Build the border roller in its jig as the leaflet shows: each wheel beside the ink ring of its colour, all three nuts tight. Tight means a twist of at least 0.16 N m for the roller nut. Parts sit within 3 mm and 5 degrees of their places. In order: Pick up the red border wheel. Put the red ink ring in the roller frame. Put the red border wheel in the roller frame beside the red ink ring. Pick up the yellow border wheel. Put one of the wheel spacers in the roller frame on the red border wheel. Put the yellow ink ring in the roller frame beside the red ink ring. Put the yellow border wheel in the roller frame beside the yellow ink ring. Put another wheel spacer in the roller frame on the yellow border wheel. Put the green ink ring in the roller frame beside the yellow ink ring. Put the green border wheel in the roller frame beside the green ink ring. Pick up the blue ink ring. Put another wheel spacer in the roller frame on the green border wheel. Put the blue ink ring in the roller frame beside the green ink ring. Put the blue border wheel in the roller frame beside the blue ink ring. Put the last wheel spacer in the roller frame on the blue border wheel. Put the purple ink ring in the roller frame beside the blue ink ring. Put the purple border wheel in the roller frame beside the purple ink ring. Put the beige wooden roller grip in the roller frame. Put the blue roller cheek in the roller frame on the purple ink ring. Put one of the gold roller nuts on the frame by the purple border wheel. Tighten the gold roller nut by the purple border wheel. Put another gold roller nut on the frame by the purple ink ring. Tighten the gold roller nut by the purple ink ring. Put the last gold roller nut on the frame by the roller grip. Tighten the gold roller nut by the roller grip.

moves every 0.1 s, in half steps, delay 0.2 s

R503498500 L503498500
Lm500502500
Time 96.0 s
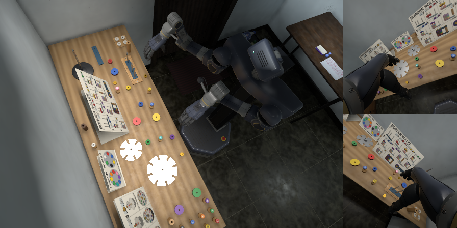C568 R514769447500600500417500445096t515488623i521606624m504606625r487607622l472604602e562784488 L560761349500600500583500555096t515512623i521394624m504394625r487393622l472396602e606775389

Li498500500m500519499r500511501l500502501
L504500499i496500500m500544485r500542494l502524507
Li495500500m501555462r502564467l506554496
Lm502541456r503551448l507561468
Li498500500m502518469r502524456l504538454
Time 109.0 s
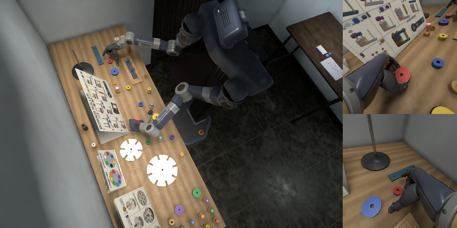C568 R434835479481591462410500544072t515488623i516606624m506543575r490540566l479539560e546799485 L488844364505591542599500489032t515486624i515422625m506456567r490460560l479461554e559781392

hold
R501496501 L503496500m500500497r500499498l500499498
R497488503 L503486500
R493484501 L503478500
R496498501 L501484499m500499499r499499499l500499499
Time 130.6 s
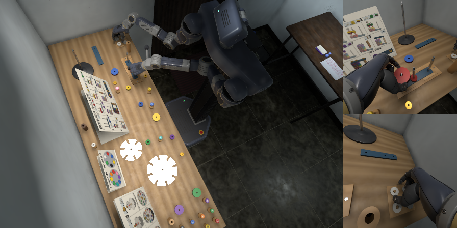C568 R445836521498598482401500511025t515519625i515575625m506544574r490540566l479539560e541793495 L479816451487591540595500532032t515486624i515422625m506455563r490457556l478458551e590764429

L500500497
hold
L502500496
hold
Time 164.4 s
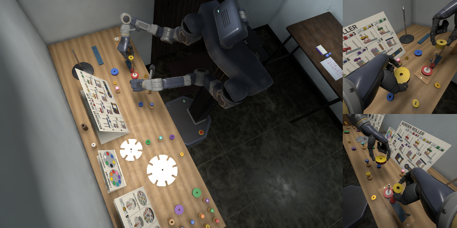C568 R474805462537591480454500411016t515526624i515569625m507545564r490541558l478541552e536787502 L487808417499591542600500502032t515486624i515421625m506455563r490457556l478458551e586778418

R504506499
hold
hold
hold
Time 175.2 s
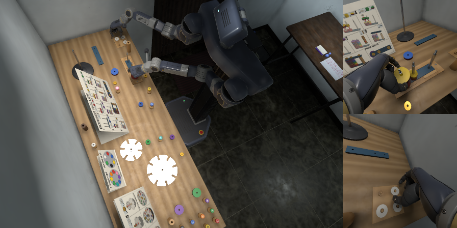C568 R440836532498599483401500511026t515518625i515575625m507543574r490540566l479539560e537783506 L479826451487591540595500531032t515486624i515421625m506455563r490457556l478458551e589774422

L504522499
hold
hold
hold
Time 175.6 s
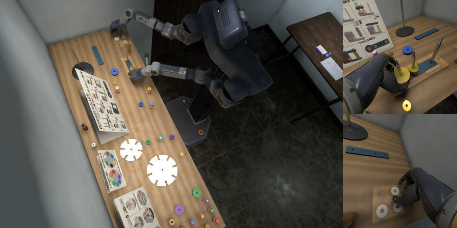C568 R440836532498599483401500511026t515518625i515575625m507543574r490540566l479539560e537783506 L480835451487591540595500531032t515486624i515421625m506455563r490457556l478458551e588777420

hold
R503490497 Lt500495500i501504500
R503482497 Lt499500500i500501500
R503494500 Lt500502500i500498500
R503508500 L501494499t500503500i499497500
R501508499 L501476499t501504500i500496500
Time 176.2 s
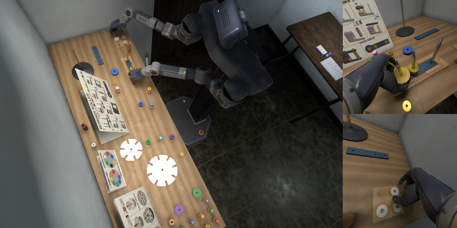C568 R440834532498599483401500511026t515518625i515575625m507543574r490540566l479539560e537783507 L479835451487591540595500531034t515487624i515420625m506455563r490457556l478458551e588777420

R501502499 L501452499t500505500i500495500m500501503r500501502l500501501
L503432500m500501506r500502506l501503503
L504420499r500501504l500501504
L504422499m500500506r500502504l500501503e502468523
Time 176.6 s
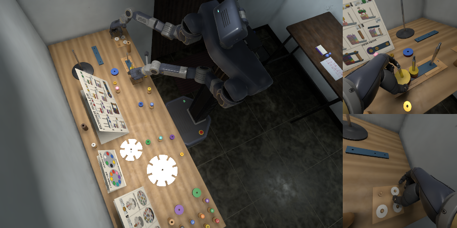C568 R440836532499599483401500511026t515518625i515575625m507543574r490540566l479539560e537783506 L479828451487590540595500531041t515491624i515415625m506456564r490458557l478459551e589774422

L503432494m500500506r500501505l501501506
L508456471
L518482446r500499503
L532496419r500500502
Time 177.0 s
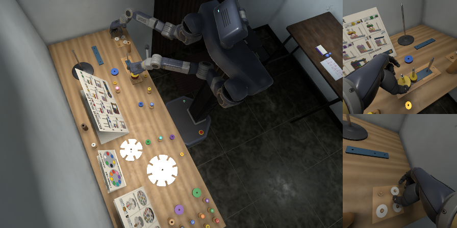C568 R440836532498598483401500511026t515518625i515575625m507543574r490540566l479539560e537783506 L479814450487590540595500532042t515493624i515414625m506457571r490460562l478461556e590770426

L541500403r500500501e530530486
L545504398e529532481
L545508401e524536475
L545508401e520536471
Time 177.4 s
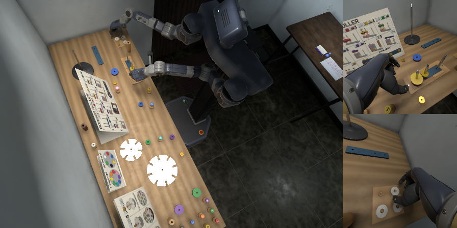C568 R440836532499598483401500511026t515518625i515575625m507543574r490540566l479539560e537783506 L487812431486590541595500532042t515493624i515414625m506457574r490460566l479461559e597777422

L545508401499502499500e517536468
L546508403e515536467
L549508403e516536464
L549510403e514536460
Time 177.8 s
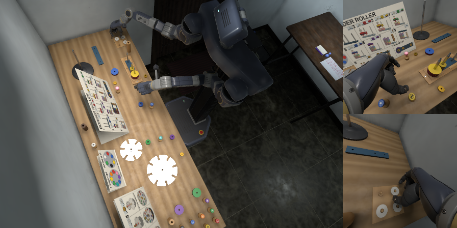C568 R440836532499598483401500511026t515518625i515575625m507543574r490540566l479539560e536783506 L496814409487591540595500531042t515493624i515414625m506457574r490460566l479461559e602785415

L548512404e510532461
L548510404e501520472
L549508403e486502497
L551510402e467486514
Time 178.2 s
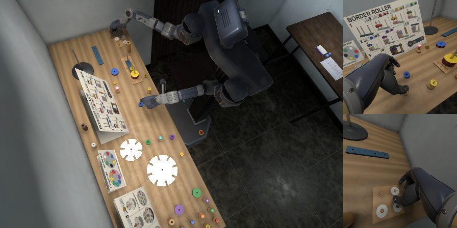C568 R440836532498598483401500511026t515518625i515575625m507543574r490540566l479539560e536783506 L507816387487591540595500531042t515493624i515414625m506457574r490460566l479461559e605792407

L552512403e448484515
L551514404e438490503
L549516406500500500500e450510473
L549516406
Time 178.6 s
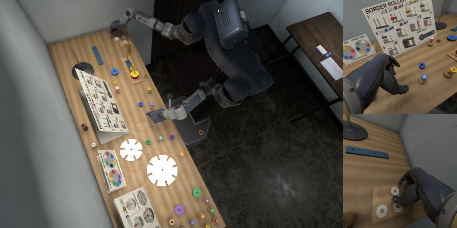C568 R440836532498598483401500511026t515518625i515575625m507543574r490540566l479539560e536783506 L518818366487591540595500531042t515493624i515414625m506457574r490460566l479461559e595790409

L551516404
L553516407e506542421
L552514414500498500500e522540420
L544512432
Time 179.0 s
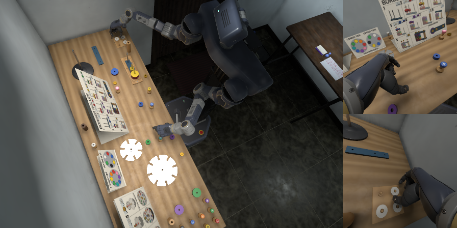C568 R440836532498599483401500511026t515518625i515575625m507543574r490540566l479539560e536783506 L528822345487591540595500531042t515493624i515414625m506457574r490460566l479461559e592798394

L530510453
L515506475
hold
L501500499
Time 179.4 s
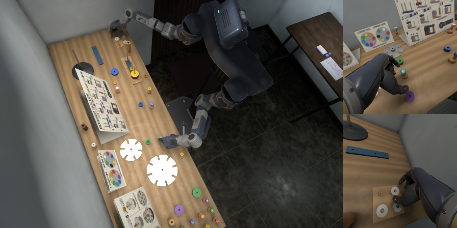C568 R440836532498599483401500511026t515518625i515575625m507543574r490540566l479539560e536783506 L536824332487591540595500532042t515493624i515414625m506457574r490460566l479461559e595802384

hold
hold
hold
hold
L501500499
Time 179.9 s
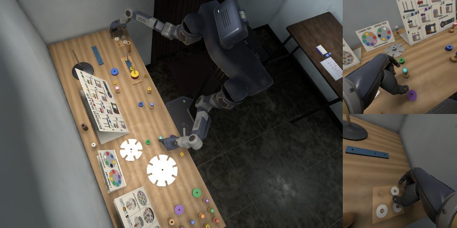C568 R440836532498599483401500511026t515518625i515575625m507543574r490540566l479539560e536783506 L536825331487591540595500532042t515493624i515414625m506457574r490460566l479461559e595802383

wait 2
R503514500500502503500
R503530500500502506500
R503536500
R503532500
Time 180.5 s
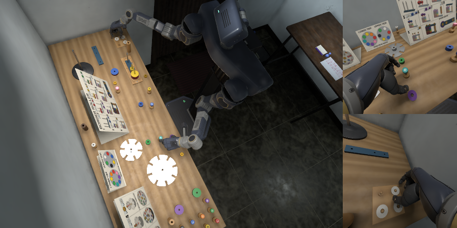C568 R440839532497598483401499512026t515518625i515575625m507543574r490540566l479539560e536783506 L536825331487591540595500532042t515493624i515414625m506457574r490460566l479461559e595802383

R501518499
hold
R504502499
Rt501501500
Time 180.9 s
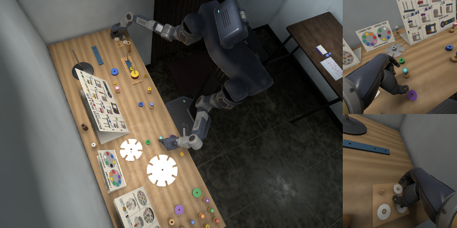C568 R440844532496598483401498512026t515518625i515575625m507543574r490540566l479539560e535784504 L536825331487591540595500532042t515493624i515414625m506457574r490460566l479461559e595802383

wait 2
Rt500509500i500492500
R500500497t500502500i500498500
Rt501508499i501494499m500500498r500500498l500500498
Rt501508499i501494499m500500497r500500497l500500497
Rm500500497r500500497
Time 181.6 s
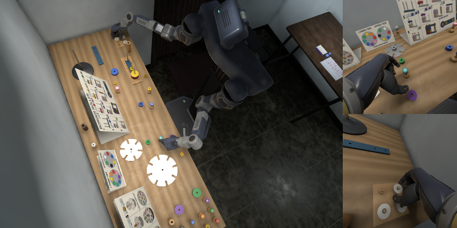C568 R440844532496598483401498512021t515521625i515571625m507543574r490540566l479539559e535784504 L536825331487591540595500532042t515493624i515414625m506457574r490460566l479461559e595802383

Rt500505499m500500497r500500497l501500497
Rt500506499i500496499m500500497r500500497
Ri500495499m500500497l501501498
Rm500500497r500501497l500501498
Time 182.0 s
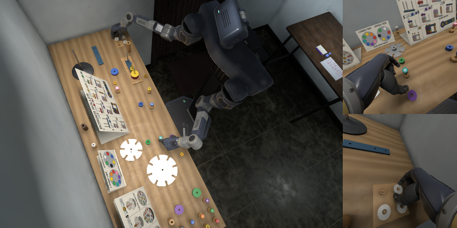C568 R439844532496598483401498512015t516525624i516567625m507543571r490540563l479539556e535784504 L536825331487591540595500532042t515493624i515414625m506457574r490460566l479461559e595802383

Rm500500497
hold
Rt500506499m500501498r500501499l500501499
hold
